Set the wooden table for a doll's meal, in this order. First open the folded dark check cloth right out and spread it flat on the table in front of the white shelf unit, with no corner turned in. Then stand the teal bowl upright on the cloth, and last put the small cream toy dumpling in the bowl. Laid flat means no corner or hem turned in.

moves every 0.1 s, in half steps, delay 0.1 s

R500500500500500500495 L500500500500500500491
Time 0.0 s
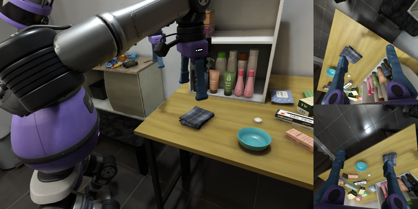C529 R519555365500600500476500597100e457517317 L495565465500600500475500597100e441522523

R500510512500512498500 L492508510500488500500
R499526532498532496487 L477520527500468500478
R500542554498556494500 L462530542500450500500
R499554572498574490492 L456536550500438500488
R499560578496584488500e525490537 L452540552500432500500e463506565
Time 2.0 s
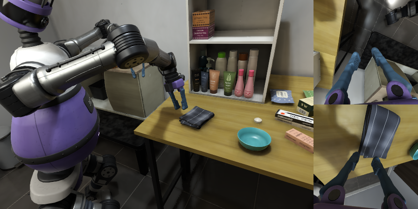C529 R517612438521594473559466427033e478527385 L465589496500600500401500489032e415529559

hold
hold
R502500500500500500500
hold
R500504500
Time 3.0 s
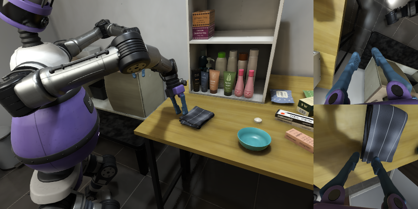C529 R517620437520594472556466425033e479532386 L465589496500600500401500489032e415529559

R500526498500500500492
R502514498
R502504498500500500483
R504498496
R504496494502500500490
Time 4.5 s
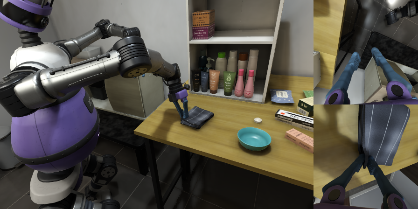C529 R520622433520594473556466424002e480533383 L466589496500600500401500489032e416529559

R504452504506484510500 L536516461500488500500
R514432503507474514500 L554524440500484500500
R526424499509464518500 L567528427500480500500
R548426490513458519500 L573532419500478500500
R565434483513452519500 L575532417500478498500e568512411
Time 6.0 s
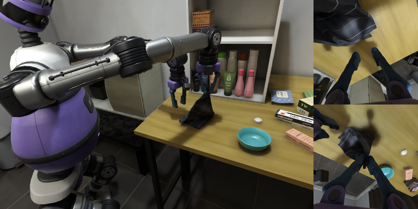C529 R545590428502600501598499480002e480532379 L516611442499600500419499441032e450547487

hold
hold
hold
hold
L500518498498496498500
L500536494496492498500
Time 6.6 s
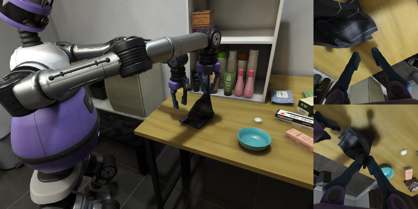C529 R545590428502600501598498480002e480532379 L516611442500600500419500441032e450547487

L500546494496492498500
L500546494496494496500
L498542496498496498500
L502532498
L506520492
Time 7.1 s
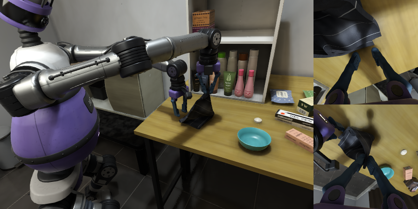C529 R545590428502600501598498480002e480532379 L516623441502600497423500436032e450554487

L508512488
L506512488
L504512494500500498490
L504508500
L504506502500500500490
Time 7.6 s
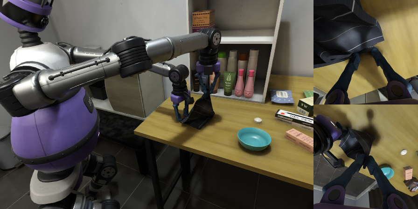C529 R545590428502600501598498480002e480532379 L517626439502600497423500436029e449556482

L504506502500500500490
L504506504500500500490
L504506504500500500494
L504504504500500500494
L504504502
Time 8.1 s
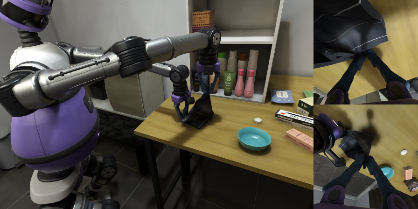C529 R545590428502600501598498480002e480532379 L519627440503600497423500436003e449557480

L504504504
hold
hold
hold
R496494492500488500500 L484486493502514502500
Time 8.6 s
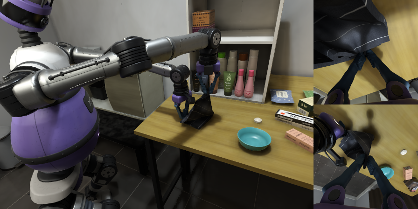C529 R545590428502600501598498480002e480532379 L519626440503600497423500436003e449557480

R491488482500476500500 L463468482502530502500e508464548
R487480471500466500500 L443448474502544500500e512448559
R483476467500460502500 L433438469502554500500e508444550
R481476465500456502500 L431432467500558502500
R482476461500454502500 L433428467500558502500
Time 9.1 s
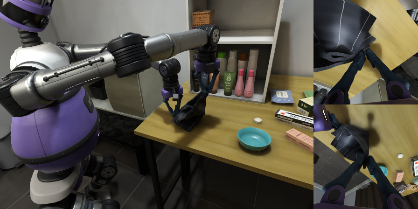C529 R541585421501600501599499512002e480528367 L504613433502600498404501473003e451545493

R480474457500450500500 L439422469502556502500
R476474455500448500500 L445418472502554502500
R476474451498446502500 L453414474502552502500
R474474447498444502500 L461412480502550502500e492450498
R472472445500442502500 L467408485502548502500e490448496
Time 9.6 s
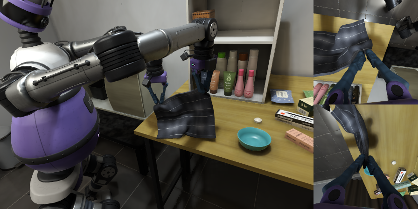C529 R535578408501600500581499559002e477524351 L490590426501600499403501524003e449532495

R472472445500442502500 L471408485502544502500e488452494
R476478453498450502500 L477424487502536502500e490464490
R481484463498462502500 L484444491500526500500
R491490480500478500500 L492470496500514500500
R498496494500494500500 L496490500
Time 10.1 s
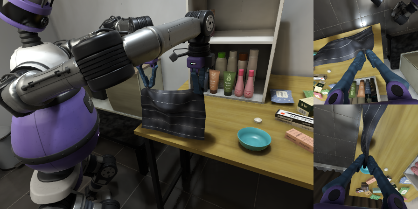C529 R529572396500600500551499586002e473522339 L485572423501600500414501551003e447523493

L500500500
hold
hold
hold
L500500500
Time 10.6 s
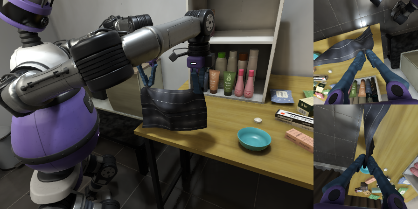C529 R529572396500600500551500586002e473522339 L485572423500600500414500551003e447523493

hold
L500500500500502500500
hold
hold
hold
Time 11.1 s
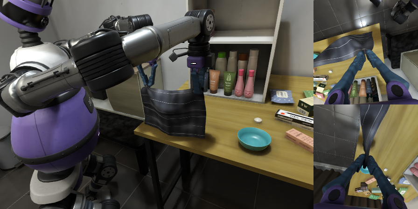C529 R529572396500600500552500586002e473522339 L485572423500600500414500552003e447523493

hold
hold
R506520510 L506520510
R511542520 L511542520
R519560531 L521560533
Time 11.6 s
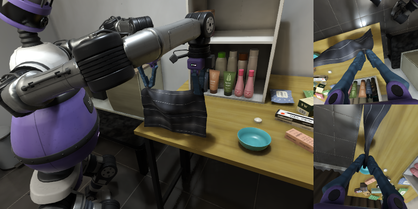C529 R530577398500600500552500586002e475524341 L486577425500600500414500552003e448526495

R524570541 L526568541
R530574553 L530572551
R534572561 L534570559e502532540
R535568565 L535570565
R535566565502498496500 L535568567
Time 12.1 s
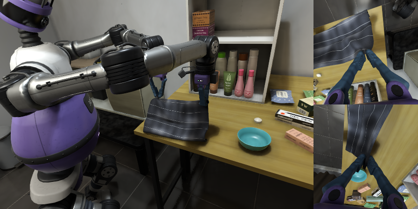C529 R539596413499600500552501586002e481535358 L494596439500600500414500552003e449536505

R535564565504498490500 L535564565
R535562563507500486500 L533560563
R537558564507500482500 L532556561
R537554564509500478500 L532554561
R536550560511500476500 L530552557e497522518
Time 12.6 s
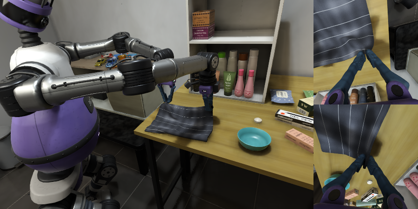C529 R548613431511599505551490586002e482546376 L503613457500600500414500552003e448546514

R532546551511500478500 L530546549
R525536531507500482500 L529538525
R520528511504500488500 L530532501
R516526499504500490500 L529526487
R512522496504500492510 L525522487500500500509
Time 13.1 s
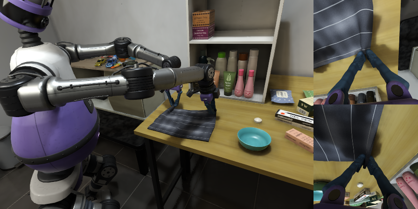C529 R554623438525596511548478585002e481553381 L511623463500600500414500552003e449552510

R508514500502500496500 L512516494
R506508504500500498523 L500510500500500498522
R504502508 L492504506
R504504506500500500523 L488502508500500500513
R506506510 L488502510
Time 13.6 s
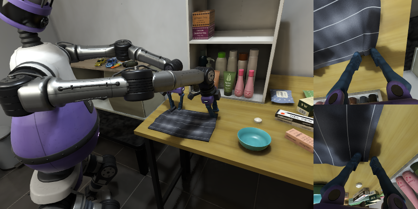C529 R556624440527595513548475584037e480554383 L511626463500600500414500552038e449553510

R506510508 L486502507
R508510512 L486502509
R508510512 L488502510
L492502506
R502510504 L498502502
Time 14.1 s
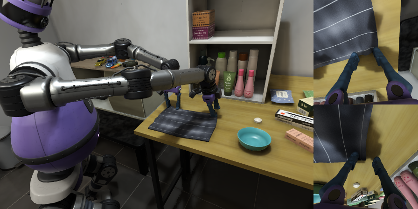C529 R558624442527596512548476584038e479556390 L508625465500600499414500552038e448553515

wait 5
L502504500
hold
hold
R500488502 L494482508
R500468496 L483458517
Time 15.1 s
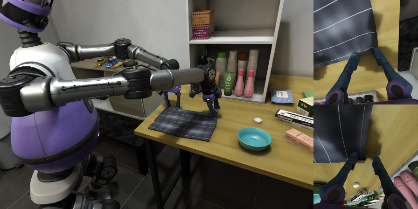C529 R558623442527596512548476584038e479555389 L508625465500600500414500552038e447552516

R501450470 L471434527e488454550
R502442442 L459422534
R503446420502504500500 L444426548
R504456408502510502500e506456410 L429434561
R504468398506528502500 L421444571e444458590
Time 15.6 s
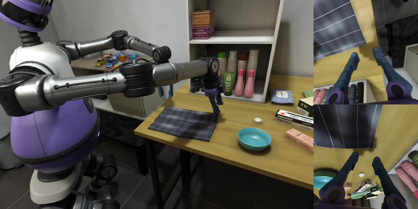C529 R558610428527595512550475583038e482543369 L496607475501600500414501552038e439540535

R504480394510546500500 L417450573
R506494392514560501500 L415452573
R506504396516566503500 L415454573
R504506400514568503500 L417456573
R504506406514566501500 L423458569e419480561
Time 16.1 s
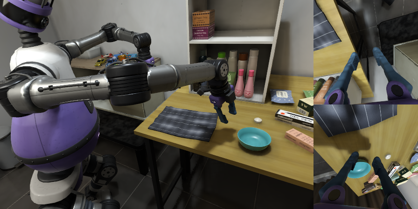C529 R560607399532595508583468545038e479539346 L473594494501600499414501552038e419533558

R503504422512554500500 L436466557
R502504442508538500500 L452474542
R501502470504520500500 L475488523
L492496508
hold
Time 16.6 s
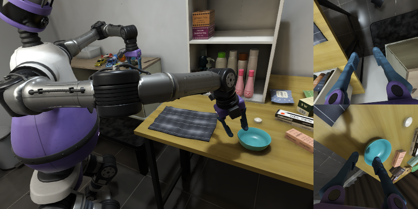C529 R561608384534594504594466509038e477539339 L461587505500600499414501552038e407531565

hold
hold
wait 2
L500498500
hold
hold
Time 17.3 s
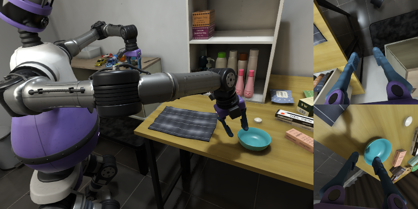C529 R561608384534594504594466510038e477539339 L460586506500600500414500552038e407531565

hold
R506520498
R512540498
R514548501
R514542501
R514538501
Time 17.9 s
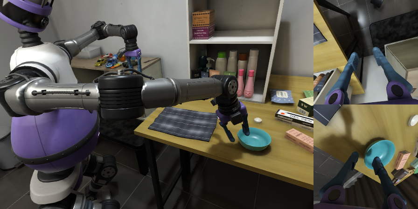C529 R563616384533594504594467510038e478544343 L461586506500600500414500552038e407531565

R512534500
R506520502
R502506500
hold
R500500500500502500462
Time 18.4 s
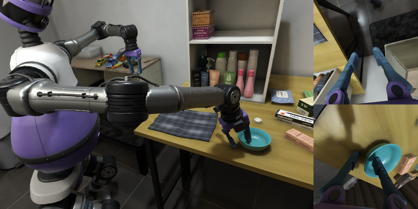C529 R565622384533594504594466510038e479547345 L460586506500600500414500552038e407531565

hold
hold
hold
hold
hold
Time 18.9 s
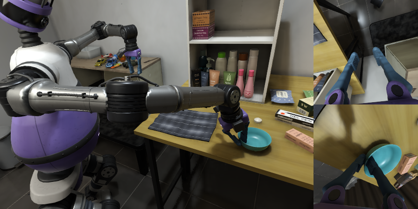C529 R565622384533594503594466509001e479547345 L460586506500600500414500552038e407531565

hold
hold
R492478506
R484456511
R471440523500496500500
R457442534500494502500
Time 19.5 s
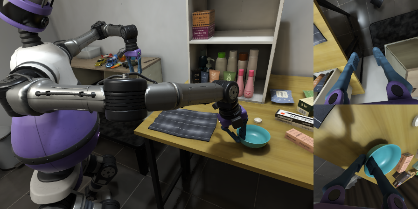C529 R563615386534594503594466509001e478542342 L460586506500600500414500552038e407531565

R436460549500490502500e489456480
R417482563500486500500e489466480
R407494568500484500500e491478484
R405500572500482502500e494486492
R405502572500482502500e498488500
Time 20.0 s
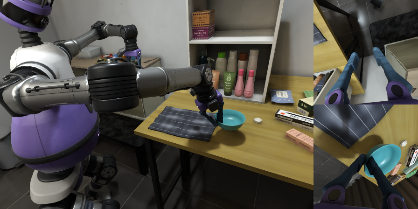C529 R542608401533594507592466520001e475534337 L460586506500600500414500552038e407531565

R405502572500482502500e502486510
R405502572500482502500e503484516
R407502572500482502500
R415510567500482500500
R430518555502486500500
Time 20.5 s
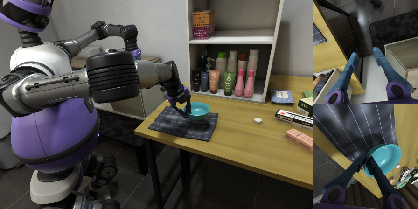C529 R516609421531594512587467536001e477531342 L460586506500600500414500552038e407531565

R455538534502492502500
R479552515
R496548504500498500500
R500532500
R500516500
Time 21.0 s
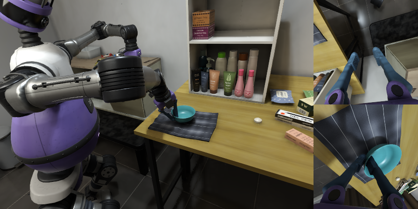C529 R508619427530594514585467541001e479536347 L461586506500600500414500552038e407531565

hold
hold
hold
R500500500500500500528
hold
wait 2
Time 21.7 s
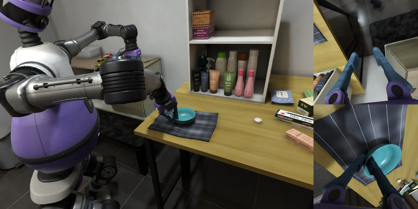C529 R508620427530594514585467541014e479537347 L461586506500600500414500552038e407531565

hold
hold
R498492498
R492478496
R488464494e492472488
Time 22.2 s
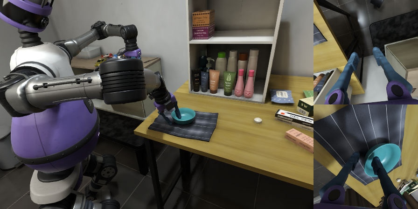C529 R507618427530594514585467541034e478535346 L461586506500600500414500552038e407531565

R486454493
R488460496
R494482498
hold
R500500500
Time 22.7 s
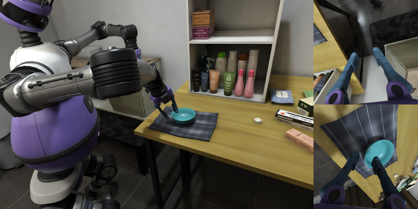C529 R505611426530594514585467541034e477531344 L461586506500600500414500552038e407531565

hold
hold
hold
Re498506498 Le500506498
R500498500e496510496 L500498500e500512498
Re494514494 Le498516498
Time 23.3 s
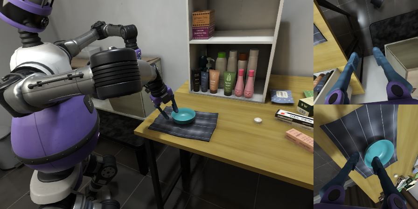C529 R504611426530594514585467541034e477532343 L460586506500600500414500552038e407532565

Re494514494 Le498516498
Re494518494 Le500520498
Re494518496 Le500522496
Re492520496 Le500524496
Re492522494 Le500524496
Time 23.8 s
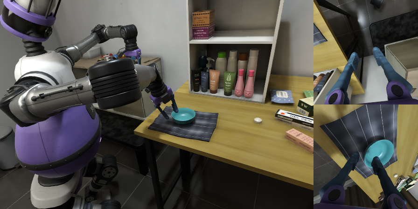C529 R504611426530594514585467541034e475537342 L461586506500600500414500552038e406538564

Re492522496 Le500522496
Re492522496 Le500522494
Re492524496 Le500524494
Re492524496 Le500526494
Re494522498 Le500524494
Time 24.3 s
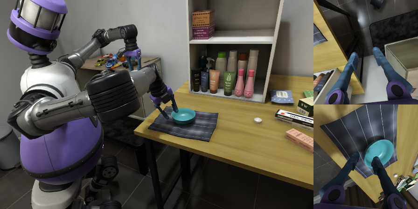C529 R504611426530594514585467541034e473543340 L460586505500600499414500552038e406545563

R500502500e494520498 L500502500e500518494
Re496516498 L500502500e500514496
Re498512500 Le502512496
hold
Re498506500 Le500506498
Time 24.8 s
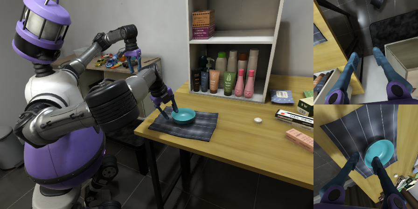C529 R504611426530594514585467541034e472547340 L460586506500600500414500552038e406548562

hold
L500502500
hold
hold
hold
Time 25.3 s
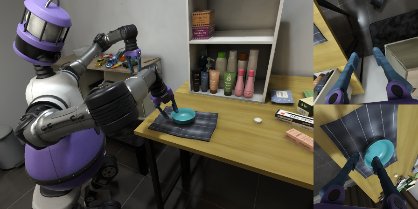C529 R504611426530594514585467541034e472547340 L460586506500600500414500552038e406549562

R524492497
R550482496
R574474493
R590470490
R601470488504506498500
